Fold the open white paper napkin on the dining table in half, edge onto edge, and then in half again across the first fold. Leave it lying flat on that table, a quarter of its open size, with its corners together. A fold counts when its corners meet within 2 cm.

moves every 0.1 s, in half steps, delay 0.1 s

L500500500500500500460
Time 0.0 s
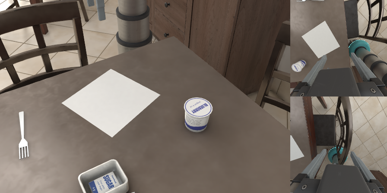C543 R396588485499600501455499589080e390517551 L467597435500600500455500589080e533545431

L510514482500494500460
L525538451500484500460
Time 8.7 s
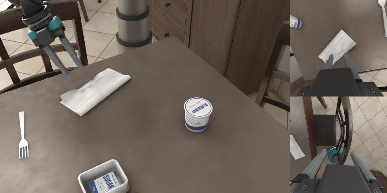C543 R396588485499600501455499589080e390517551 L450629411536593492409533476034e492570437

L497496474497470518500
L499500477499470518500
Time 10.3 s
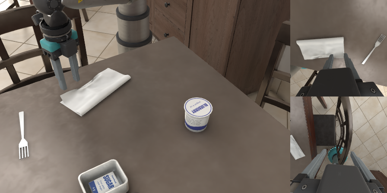C543 R396588485499600501455499589080e390517551 L449631402500600500439500421034e504574441

L483544495505500497500
L483554495506502495500
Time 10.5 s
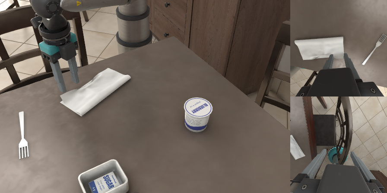C543 R396588485499600501455499589080e390517551 L447636401501600502439502421034e501574441

L491552495
L496542499501500498500
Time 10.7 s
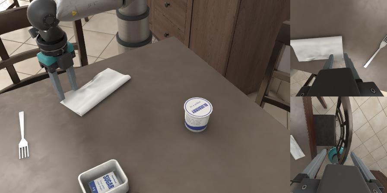C543 R396588485499600501455499589080e390517551 L446642401502600503438504422034e497574441

L498532499
L499528498
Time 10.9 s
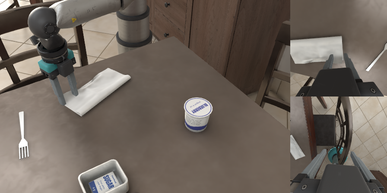C543 R396588485499600501455499589080e390517551 L446646401503600504438505422034e495575442

L498526499
L500516500
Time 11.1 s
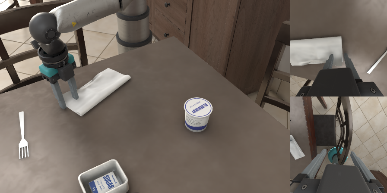C543 R396588485499600501455499589080e390517551 L446648400503600504438505422033e494575442

hold
hold
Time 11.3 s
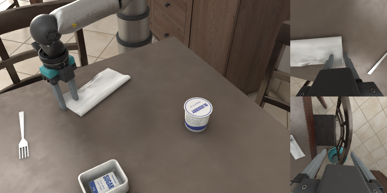C543 R396587485499600500455499589080e390517551 L446649400503600503438504422033e494575442

hold
L503506503500500500492
L507506506502500501484
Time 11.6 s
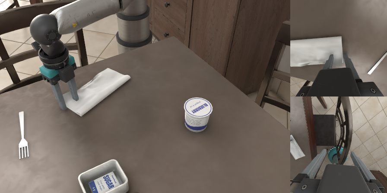C543 R396587485499600500455499589080e390517551 L446649400502600503438504422032e494575442

L508506509502500499500
L506506508503500497491
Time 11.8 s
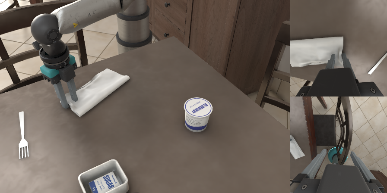C543 R396587485499600500455499589080e390517551 L446648401502600504438504422017e495576443

L507506511
L508506509500500500495
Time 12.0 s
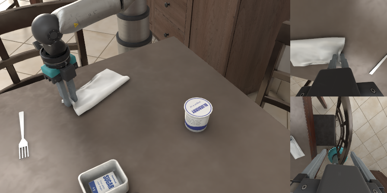C543 R396588485499600500455499589080e390517551 L447648402504600505438506422009e495576443

L508506509
L507506506
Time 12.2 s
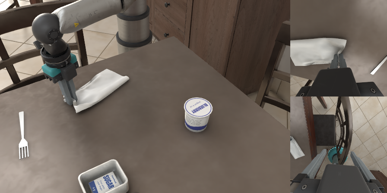C543 R396588485499600500455499589080e390517551 L448648403503600504438505422002e496576443

L505506506502500499500e506498495
hold
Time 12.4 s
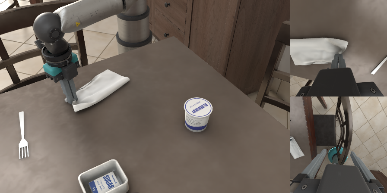C543 R396588485499600501455499589080e390518551 L448648403503600504438505422002e497576443

L505506504
L505504506
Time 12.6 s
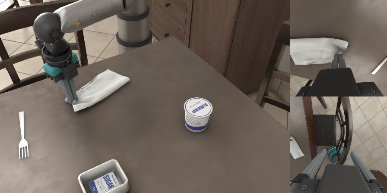C543 R396588485499600501455499589080e390518551 L448648403503600504438506422002e497576442

L507498506
L507488506500500500500
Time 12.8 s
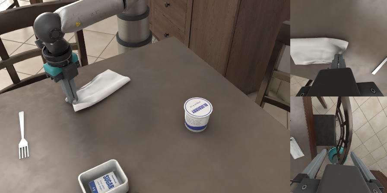C543 R396588485499600501455499589080e390518551 L448648404504600505438506422002e498576442

L505478506494500505500
L505472506491500508500
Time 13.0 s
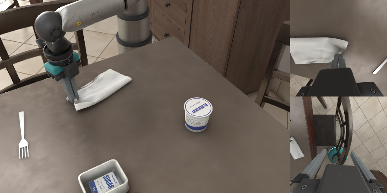C543 R396588485499600501455499589080e390518551 L449647404503600504438505422002e501576443

L505482506494500505500
L501494502498500501500
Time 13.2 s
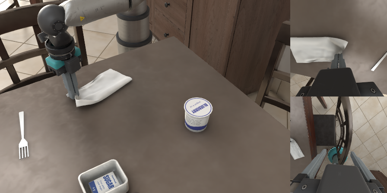C543 R396587485499600501455499589080e390518551 L449644405500600501438500422002e504577443

hold
hold
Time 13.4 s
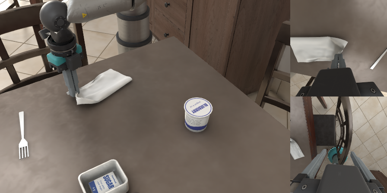C543 R396588485499600501455499589080e390518551 L449644405500600500438500422002e504577443

L512468514500502500500
L524440530500506500500
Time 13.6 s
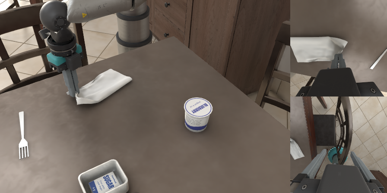C543 R396588485499600501455499589080e390518551 L450643405500600500438500422002e506576443

L532444539494506505500
L535464544489504509500
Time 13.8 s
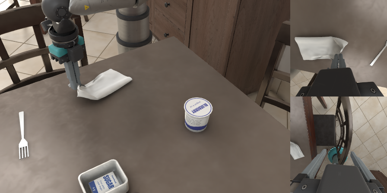C543 R396587485499600501455499589080e390518551 L453635409499600499436499423002e513576444

L537478544481502515500
L535488544475502522500
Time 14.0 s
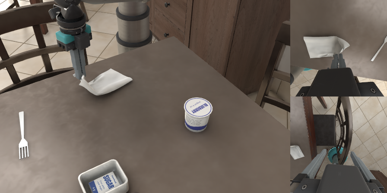C543 R396588485499600501455499589080e390518551 L457632414495600493435491424002e523576448

L533496543474502524500
L532502541474502525500
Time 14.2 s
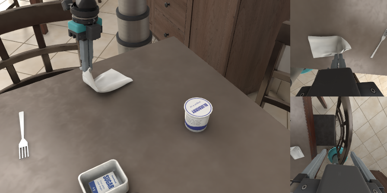C543 R396588485499600501455499589080e390518551 L460631419486598483436478426002e534576456

L528508538472500525500
L527514535472500525500e569488598
